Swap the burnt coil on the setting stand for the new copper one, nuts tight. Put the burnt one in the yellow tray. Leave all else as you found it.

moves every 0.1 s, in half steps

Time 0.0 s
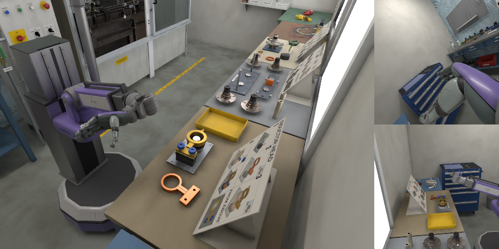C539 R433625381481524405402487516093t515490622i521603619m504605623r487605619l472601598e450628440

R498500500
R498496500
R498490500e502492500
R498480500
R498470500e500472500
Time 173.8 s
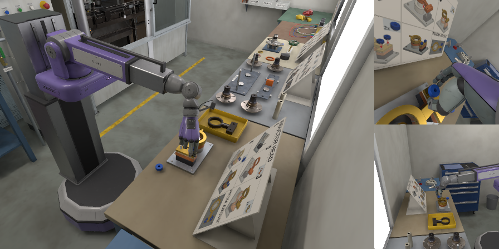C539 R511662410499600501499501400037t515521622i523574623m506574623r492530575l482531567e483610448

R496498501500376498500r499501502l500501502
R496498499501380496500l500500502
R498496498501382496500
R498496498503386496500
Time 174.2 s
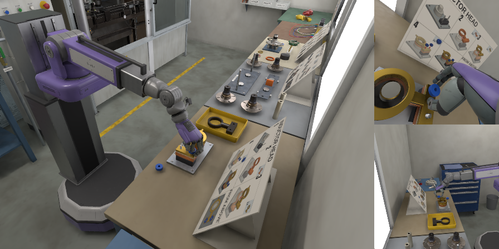C539 R511663411498600500580502440037t515521622i523573623m507573623r491531578l482532570e467609439

R498496498503384496500
R498498498503380496500
R498498498502376498500
R500498498504374499500
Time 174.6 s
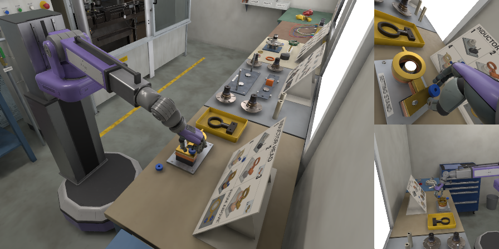C539 R511662410498600498599502516037t515521622i523573623m507573623r491531578l482532570e466609420

R500496498506374499500
R500496500506374501500
R498496500504372501500
R498496500504374501500
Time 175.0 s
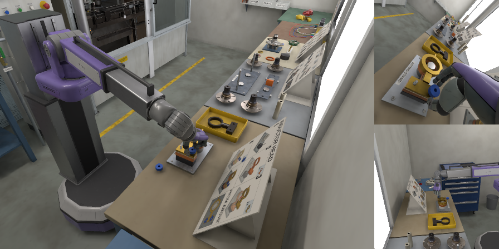C539 R511662410500600498552501585037t515521622i523573623m507573623r491531578l482532570e481610403

R498496500500374500500
R500496500498376500500
R500496502498408500500
R500496502500456500500
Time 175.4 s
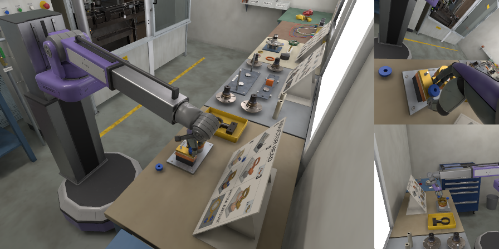C539 R511662410503600498477503597037t515521622i523573623m507573623r491531578l482532570e500609401

hold
R498498500500498502500
R498498500
hold
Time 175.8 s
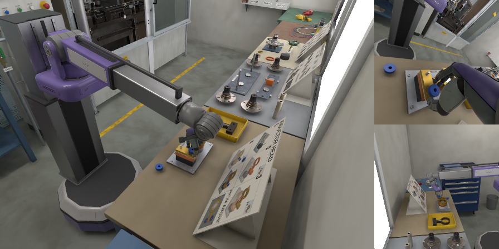C539 R511662410502600498472503596037t515521622i523573623m507573623r491531578l482532570e502609401

Rt500502500i500499500m500498500
R498498502500504500500t500506500i500496500m500494500
R498498500500506500500t500509500i500492500m500491500
R498498500500506500500t500510500i500490500m500490500
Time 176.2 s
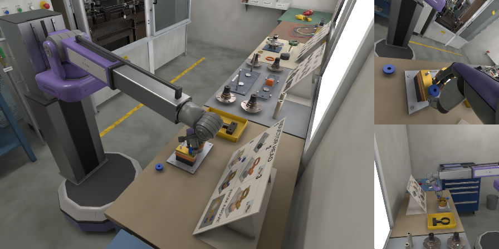C539 R511662410502600498474503597024t515528622i523568623m507567623r491531578l482532570e501609401

R498498500500506500500t501500500m500495500
R498498500500506498500t501502499i500499500m500498499
R498500500500510498500t501510497i499497499m499496498r500499497l501500499
R498498500500520500500t502517494i499494498m499493496r501499496l501499496
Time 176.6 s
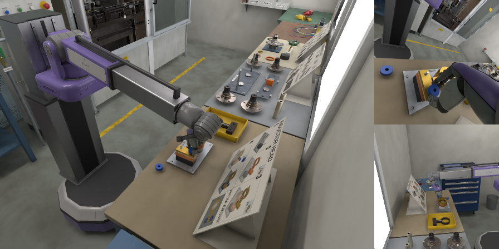C539 R511662410503600498478503598023t515528622i524566623m506565623r491531578l482532570e500609401

R496498499502538502500t502518494i499492498m499491497l502499496
R496498499502574502500t503518494i499491498m500491497r500499496l502499496
R496498501502606500500r500499496l502500496
R496498501502622498500i498490498r500499496l501499496
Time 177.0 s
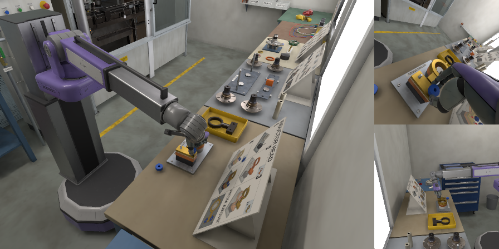C539 R511662410500600498533502594021t513529621i524566623m506565623r492530573l484531563e490610400

R496498499502626498500r500499496l501499496
R498498502502624498500r500499496l500500497
R498498502500626498500i499491498r500499496l500500498
R498498502498626498500t504518494r500499496l500500498
